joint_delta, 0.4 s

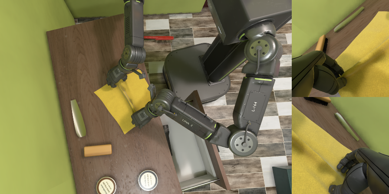R joints 82 4 -99 78 -130 65 -107, 563 103 817, -3 -1 -100, 97 23 -3, 36, tips 12 15 104, 18 64 105, 3 63 105, -10 64 102, -23 66 92. L joints 45 61 -54 117 37 -77 64, 517 282 827, 0 0 -100, -97 -24 0, 0, tips 13 -36 102, 17 -48 105, 3 -47 104, -10 -45 102, -24 -46 92. Torso joints 639. Camera 528 391 1719, -7 -21 -98, -96 27 1

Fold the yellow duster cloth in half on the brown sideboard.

R497500498500497499504501t500500500i500500500m500500500r500500500l500500500 Lt500493497i500506498m500501499r500500500l500499500
